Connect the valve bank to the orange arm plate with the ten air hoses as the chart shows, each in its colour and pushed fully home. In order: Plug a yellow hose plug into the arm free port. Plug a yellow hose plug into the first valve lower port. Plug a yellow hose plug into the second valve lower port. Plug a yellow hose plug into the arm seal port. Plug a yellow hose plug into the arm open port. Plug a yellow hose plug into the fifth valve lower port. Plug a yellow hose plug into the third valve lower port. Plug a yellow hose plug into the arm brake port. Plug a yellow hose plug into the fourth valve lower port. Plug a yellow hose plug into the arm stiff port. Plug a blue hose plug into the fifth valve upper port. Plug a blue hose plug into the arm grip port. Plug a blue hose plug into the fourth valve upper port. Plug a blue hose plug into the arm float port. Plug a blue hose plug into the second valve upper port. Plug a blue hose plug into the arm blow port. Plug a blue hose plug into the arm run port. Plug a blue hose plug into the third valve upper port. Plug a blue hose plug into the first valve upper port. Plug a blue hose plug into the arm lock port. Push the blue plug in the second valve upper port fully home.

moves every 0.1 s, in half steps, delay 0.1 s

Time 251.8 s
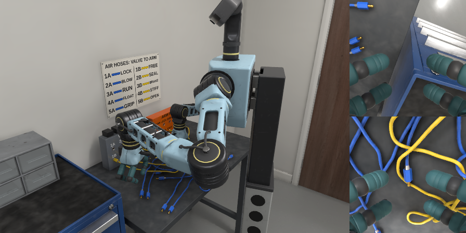C522 R500657527500600499429501570034t519475610i519525609m481525610r481475609e549614586 L461629429499600500467500406034t519525610i519475609m481475609r481525610e519580379

R530542530500492500500
R547568545500490500500t500504500i500495500
R553586553500488502500t500503498i500497498m500497498r500503498
R545596543500490500500t500506497i500492496m500492496r500508496
R528596528t500502499i500497499m500497499r500503499
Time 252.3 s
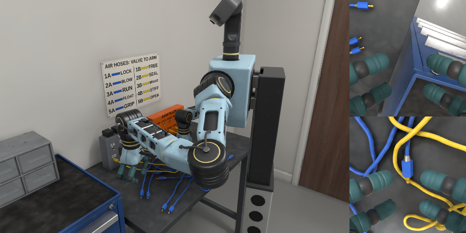C522 R507670535500600499424500565021t519481608i519518608m481519608r481481608e558612592 L461629429499600500467500406034t519525610i519475609m481475609r481525610e519580379

R514578514t500504498i500494497m500494497r500506497e514500502
R506556508t500498502i500503502m500503502r500497502
R504530504m500503502
hold
hold
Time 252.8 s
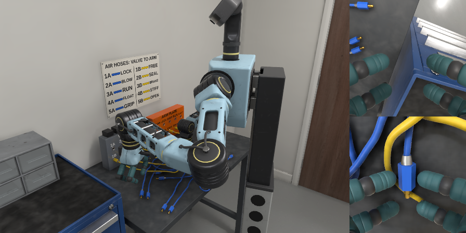C522 R509681537500600499424501565020t519482608i519518609m481517608r481482609e560612592 L461629429499600500467500406034t519525610i519475609m481475609r481525610e519579379

hold
Rm500502501
hold
Rt500504501i500495500m500496501r500505500
hold
Rt500504501i500495500r500505500
Rt500499500i500495500m500501500r500505500
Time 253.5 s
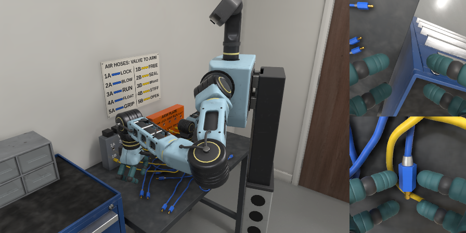C522 R509680537500600499424501564013t519485609i519514609m481516609r481485609e560612592 L461629429499600500467500406034t519525610i519475609m481475609r481525610e519579379

Ri500495500r500505500
Ri500495500r500505500
Ri500501500r500505500
R504502500r500505500
R506498502r500505500
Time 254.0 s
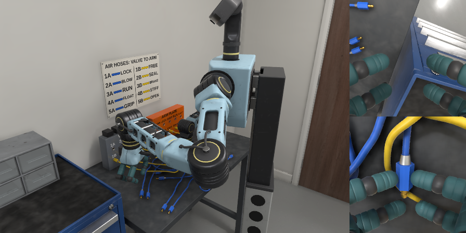C522 R509681537500600499424501565012t519484609i519511609m481516608r481492609e560612592 L461629429499600500467500406034t519525610i519475609m481475609r481525610e519579379

R512492504500502502500r500505500
R526488510502508502500r500505500
R544484515502514502500r500505500
R562486525500522500500t500505497i500493495m500493496r500505495
R576488531500526500500t500508495i500489492m500489493r500507492
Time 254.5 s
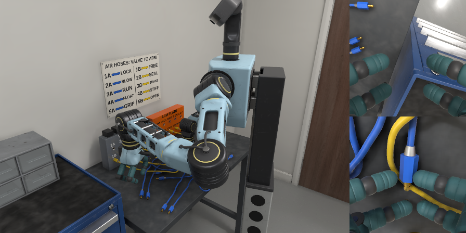C522 R513679538499600499427499568014t519483609i519513609m481517609r481499609e565610595 L461629429499600500467500406034t519525610i519475609m481475609r481525610e519580379

R587494537500530500500t500505497i500493496m500493496r500503496
R593498539500532500500t500502500i500496499m500495499r500502499
R593500539500532498500t500501503i500500505m500498503r500495503
R590502535500532498500t500502503i500499505r500496503
R580506531500530498500t500503503m500497502
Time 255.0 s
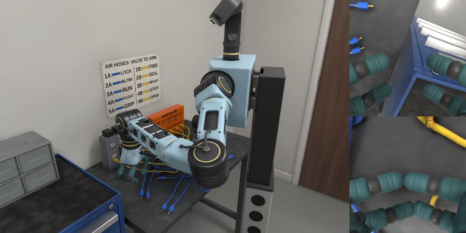C522 R530678546499600499442500582000t519489608i519505606m481512608r481498607e579602603 L461629429499600500467500406034t519525610i519475609m481475609r481525610e519579379

R564512523500526500500t500504501m500496501
R540516513500518500500t500505500m500495500
R510516502t500505499m500494499
R494514496t500503497i500496497m500496497r500504498
Rt500507493i500489491m500489491r500510492
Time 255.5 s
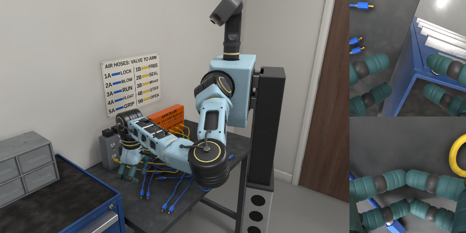C522 R539681549499600499455500589000t519493610i519505610m481508610r481495609e584599604 L461629429499600500467500406034t519525610i519475609m481475609r481525610e519579379

Rt500511489i500483484m500484484r500516485
Rt500512490i500483484m500483484r500516484
hold
Rt500511491r500515486
Ri500484485m500484485
Rt500504495i500492492m500491491r500507493
R502500500500502500500t500491500i500508499m500506498r500491500
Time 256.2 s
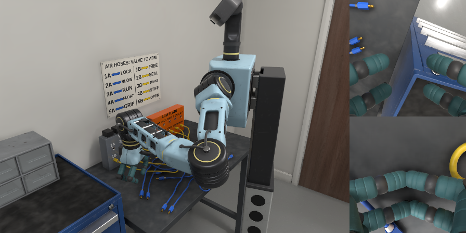C522 R538681549499600500455500589000t519494608i519504608m481507609r481497608e583599604 L461629429499600500467500406034t519525610i519475609m481475609r481525610e519579379

Rt500486501i500519501m500517501r500484501
R502496500t500483502i500518502m500517502r500480502
R500482500500500500500i500515502m500513502r500484502e492494508
R494462500
R472432492500498500500
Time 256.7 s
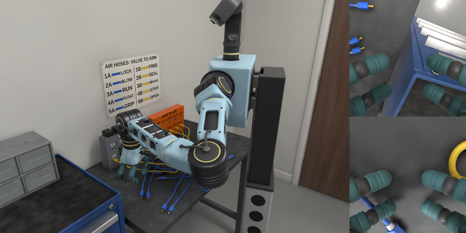C522 R538679548499600499455500589031t519476610i519523609m481524610r481477609e583599605 L461629429499600500467500406034t519525610i519475609m481475609r481525610e519580379

R450410485500494500500i500502500
R434410471500488500500
R427424461500480500500
R421444449500472498500
R413460443500466500500
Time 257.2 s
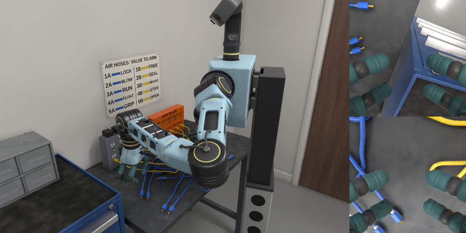C522 R526663543499600499447500585034t519475610i519525610m481525610r481475609e574604602 L461629429499600500467500406034t519525610i519475609m481475609r481525610e519580379

R399470437500464500500
R391472435500464500500
R405476443500470500500e397530443
R429480457500478500500
R460488475500486502500
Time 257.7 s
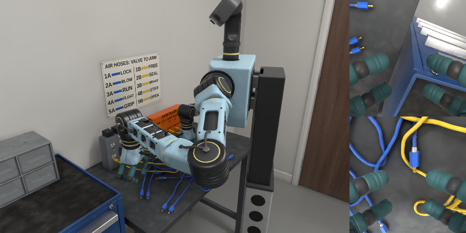C522 R507658531500600500430501571034t519475610i519525610m481525610r481475609e554613590 L461629429499600500467500406034t519525610i519475609m481475609r481525610e519580379

hold
hold
hold
hold
hold
